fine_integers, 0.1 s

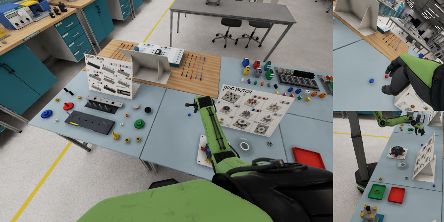R 566 -291 158, 1 0 -100, 93 -37 1, 36, tips 15 22 125, 24 72 125, 7 72 126, -10 40 66. Base. Head -10 56. Camera 120 -13 855, 55 -10 -83, -18 -98 0
56569,-29080,15792,25905,17637,61,3569,1493,2154,12455,2397,7234,12537,652,7212,12565,-1012,4040,6595,0,0,0,-1777,9813

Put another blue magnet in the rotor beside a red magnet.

59707,-28541,17379,25802,17898,-35,3568,1506,2128,12457,2394,7174,12535,649,7219,12562,-1011,4041,6555,-1,-2,1,-1777,9813
